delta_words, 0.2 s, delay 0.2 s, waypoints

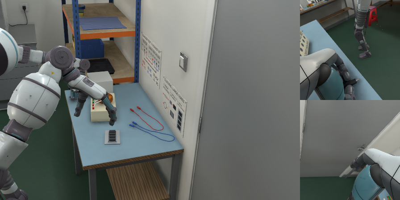R -180 671 1086, 0 100 0, 97 0 -24, 119, tips 21 -14 152, 30 130 154, 6 130 154. L -505 1175 2132, -25 96 11, -7 -13 99, 5, tips 24 -38 133, 27 -72 134, 9 -54 93. Base. Camera 1974, 2 48 88, 100 -4 0

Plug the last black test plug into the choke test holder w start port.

R up 1 away 1t500500500m500500500 L left 1 down 4 away 2 tipaway 1 close 3t500500500i500506501m500500499 B500500500
